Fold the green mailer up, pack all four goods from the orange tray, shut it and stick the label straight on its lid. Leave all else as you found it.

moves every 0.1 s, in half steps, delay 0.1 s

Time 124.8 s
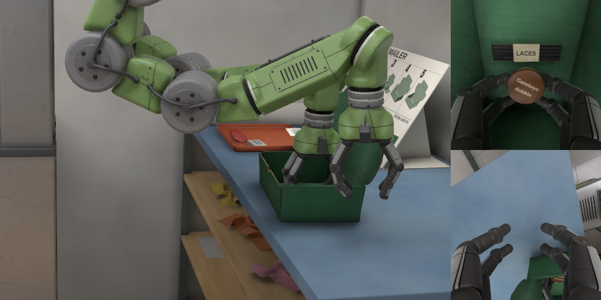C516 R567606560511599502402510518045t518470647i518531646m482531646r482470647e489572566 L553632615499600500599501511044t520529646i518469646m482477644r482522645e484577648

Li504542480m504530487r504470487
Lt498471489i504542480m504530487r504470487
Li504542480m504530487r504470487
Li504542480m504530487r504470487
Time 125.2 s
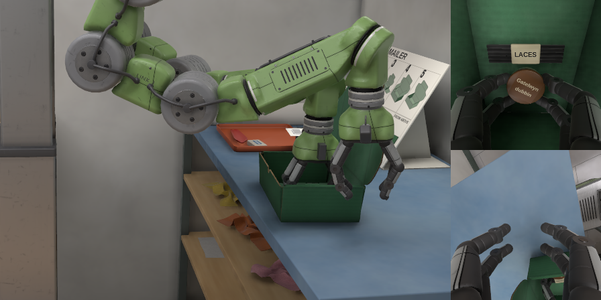C516 R567606560511599502402510518045t518470647i518531646m482531646r482470647e489572566 L553633615500600500599500511044t520529646i518469646m482477644r482522645e484577648

Li504542480m504530487r504470487
L497500505i504542480m504530487r504470487
Li504542480m504530487r504470487
Li504542480m504529487r504470487
Li504542480m504529487r504470487
Li504542480m504529487r504470487
Lt499477492i503535486m503524491r503476491
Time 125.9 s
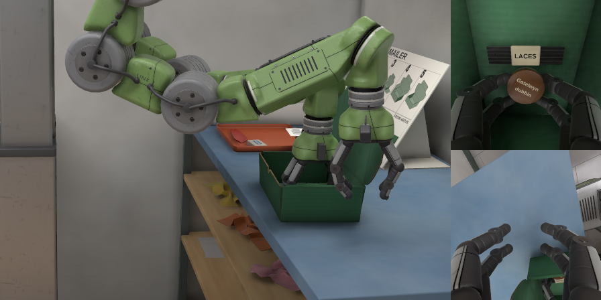C516 R567606560511599502402510518045t518470647i518531646m482531646r482470647e489572566 L553633616500600500599500511044t520529646i518469646m482477644r482522645e483578649

Lt499491498i502514497m502510498r502490498
Lt500501500i500500501m500500501r500500501
Li500499500m500499500r500501500
Lt500501500i500499500m500498500r500501500
Lt500501500i500499499m500498499r500502499
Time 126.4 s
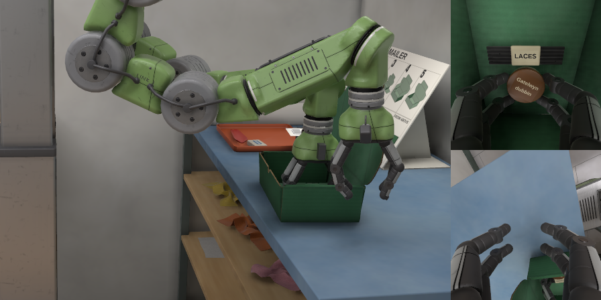C516 R567606560511599502402510518045t518470647i518531646m482531646r482470647e489572566 L553633616500600500599500511049t520532646i518467647m482475645r482524646e483578649

Lt499504500i500496500m500494500r500506500
Lt499509500i500493499m500486500r500515500
Li500493500m500487501r500514501
Lt499504500i500497500m500491501r500509501
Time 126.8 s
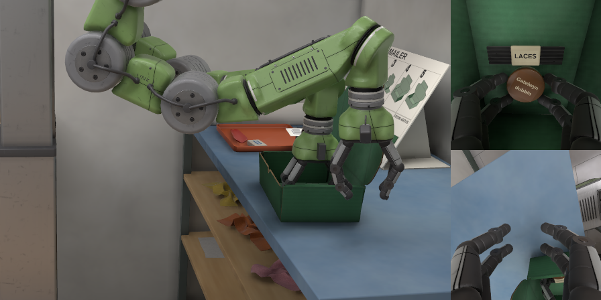C516 R567606560511599502402510518045t518470647i518531646m482531646r482470647e489572566 L553633616500600500599500511060t519538646i518462646m482467645r482533646e483578649

L498498501t499500500i500500501
L498480501
L498458501i500501500
L498438501
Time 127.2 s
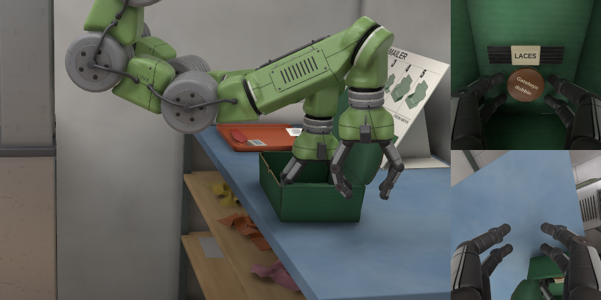C516 R567606560511599502402510518045t518470647i518531646m482531646r482470647e489572566 L553630615500600500599500511063t518540646i518460647m482461646r482539646e484576648

L496428501
L499420503
L498420507
L493434538
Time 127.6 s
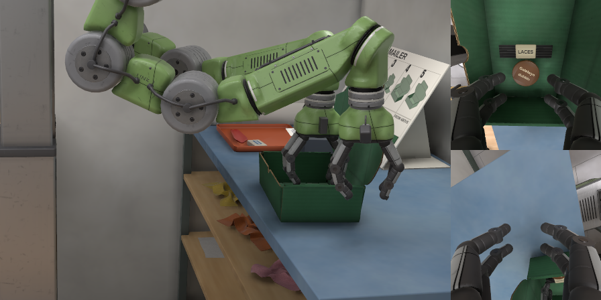C516 R567606560511599502402510518045t518470647i518531646m482531646r482470647e489572566 L553615616500600500599500511062t518539646i518461647m482461646r482539646e485569648

L488452575500498500500
L483472600500494500500
L479484607501494502500
L475492608503494501500
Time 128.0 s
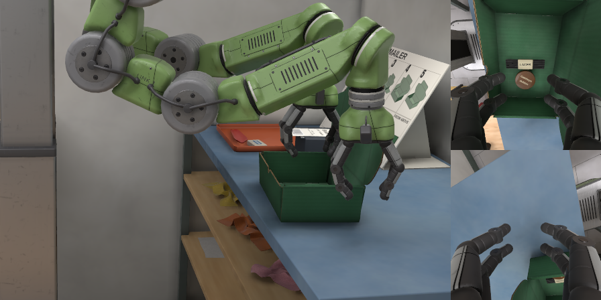C516 R567606560510599502402510518045t518470647i518531646m482531646r482470647e489572566 L550606630501600499599499514062t518539646i518461646m482461646r482539646e479566656

L473496609503494501500
L473500609503494501500
L475502608501494502500e470504532
L475502608501492502500e474506529
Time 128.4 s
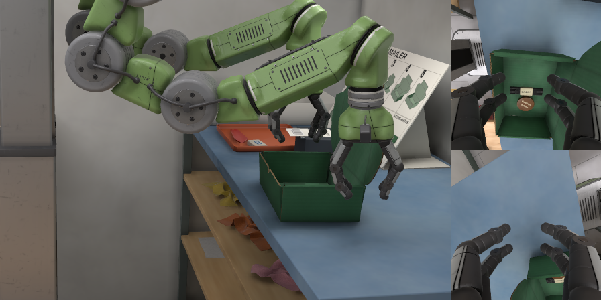C516 R567606560511599502402510518045t518470647i518531646m482531646r482470647e489572566 L545606653501600500598499518062t518539646i518461646m482461646r482539646e471566663

Re502498499 L473502609503492501500e479512526
L473500609503494501500e480506523
L473502609503494501500e486500521
L475500608502494499500e490498522
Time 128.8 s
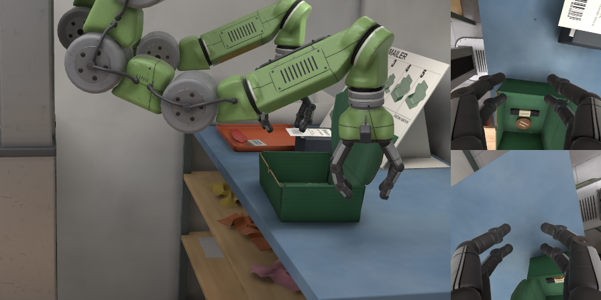C516 R567606560510599502402510518045t518470647i518531646m482531646r482470647e489572566 L540606675500600499597500522062t518539646i518461646m482461646r482539646e467567668

L475502608503494501500e496506522
L477500608503494501500e506502525
L482500608503494501500
L484502608502494499500
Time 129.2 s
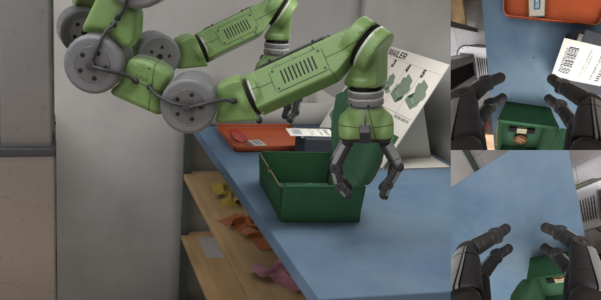C516 R567606560511599502402510518045t518470647i518531646m482531646r482470647e489572566 L536606697500600500596500527062t518539646i518461646m482461646r482539646e467567673

L487508607502494499500
L487526598502494499500
L488546590
L490564583502496499500
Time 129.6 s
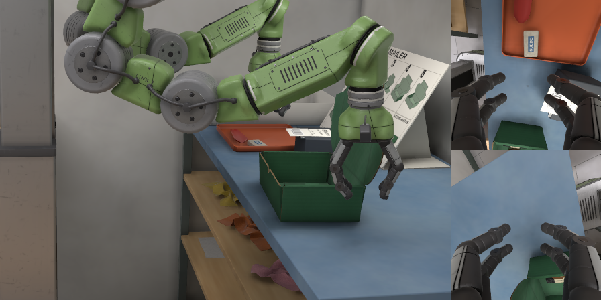C516 R567606560511599502402510518045t518470647i518531646m482531646r482470647e489572566 L533610718500600499595500530062t518539646i518461646m482461646r482539646e470569680

L492568576
L492548549
L495520518
hold
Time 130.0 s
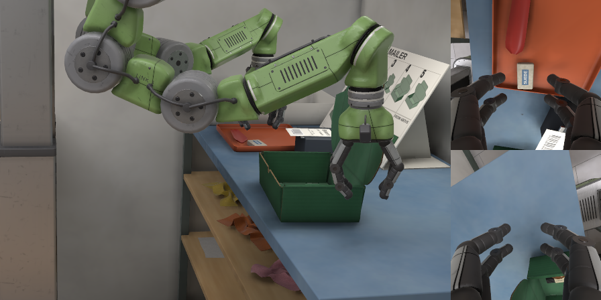C516 R567606560511599502402510518045t518470647i518531646m482531646r482470647e489572566 L532621731500600499595500532062t518539646i518461646m482461646r482539646e472574685

hold
hold
hold
hold
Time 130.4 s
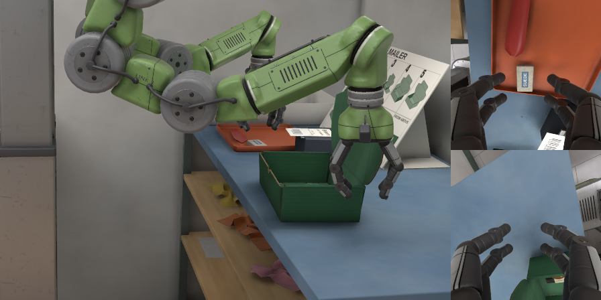C516 R567606560511599502402510518045t518470647i518531646m482531646r482470647e489572566 L532621730500600500595500532062t518539646i518461646m482461646r482539646e472574684

L499500498
hold
hold
hold
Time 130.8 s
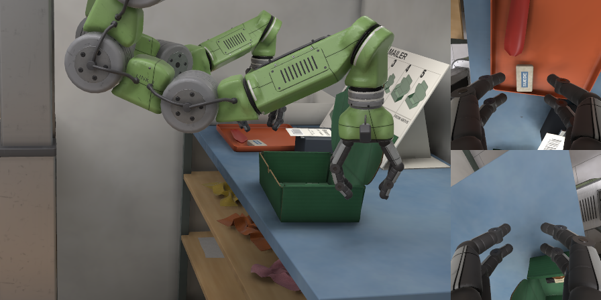C516 R567606560511599502402510518045t518470647i518531646m482531646r482470647e489572566 L532621730500600500595500532062t518539646i518461646m482461646r482539646e472574684

L496528501500502500500t500498500i500503500m500503500r500497500e497504499
L494556502t500492500i500512499m500512499r500488499
L494560502t500497500i500504500m500504500r500496500
L498544501t500500501i500499500m500499500r500502500
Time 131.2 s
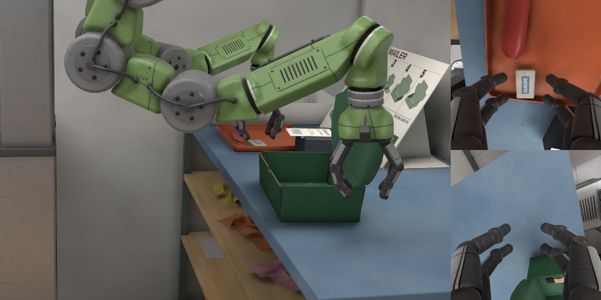C516 R567606560511599502402510518045t518470647i518531646m482531646r482470647e489572566 L531630731500600500595500531050t518534646i518468646m482468646r482532646e471577684

L498522501m500494501r500506501
Lt500502500
hold
hold
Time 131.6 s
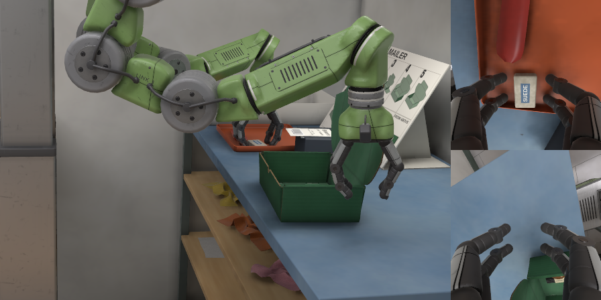C516 R567606560511599502402510518045t518470647i518531646m482531646r482470647e489572566 L531633731500600500595500531058t518537647i518463646m482463647r482537647e471579684

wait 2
Lt500495500i500505500m500506500r500494500
Lt500489500i500511500m500511500r500489500
Lt500488500i500512500m500512500r500488500
Lt500488500i500512500m500512500r500487500
